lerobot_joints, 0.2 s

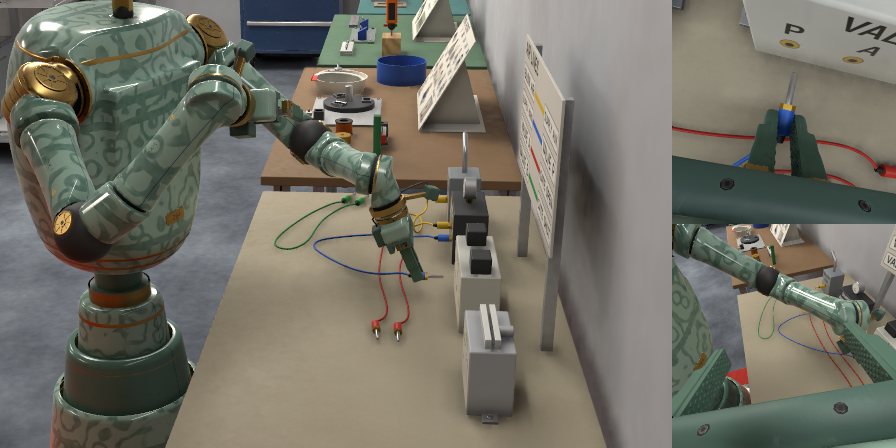R joints 59 36 -18 106 -100 111 -80, 429 -128 390, -14 90 -40, 97 21 13, 110. L joints 58 8 -53 68 56 -107 98, 616 107 51, 36 15 -92, 38 -93 0, 14. Torso joints 342. Base. Camera 1245 -1532 851, -41 83 -37, 90 44 0
{"right_j1.pos": 58.7, "right_j2.pos": 35.8, "right_j3.pos": -18.1, "right_j4.pos": 105.6, "right_j5.pos": -99.6, "right_j6.pos": 110.6, "right_j7.pos": -80.0, "right_grip.pos": 100, "left_j1.pos": 58.0, "left_j2.pos": 7.6, "left_j3.pos": -52.6, "left_j4.pos": 67.8, "left_j5.pos": 55.8, "left_j6.pos": -107.2, "left_j7.pos": 98.5, "left_grip.pos": 12, "t1.pos": 341.7, "forward.pos": 0.0, "left.pos": 0.0, "turn_left.pos": 0.0}

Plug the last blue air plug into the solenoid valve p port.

{"right_j1.pos": 58.7, "right_j2.pos": 35.8, "right_j3.pos": -18.1, "right_j4.pos": 105.6, "right_j5.pos": -99.6, "right_j6.pos": 110.6, "right_j7.pos": -80.0, "right_grip.pos": 100, "left_j1.pos": 58.8, "left_j2.pos": 8.3, "left_j3.pos": -52.0, "left_j4.pos": 66.0, "left_j5.pos": 55.8, "left_j6.pos": -105.7, "left_j7.pos": 96.6, "left_grip.pos": 0, "t1.pos": 341.7, "forward.pos": 0.2, "left.pos": 0.0, "turn_left.pos": 0.0}
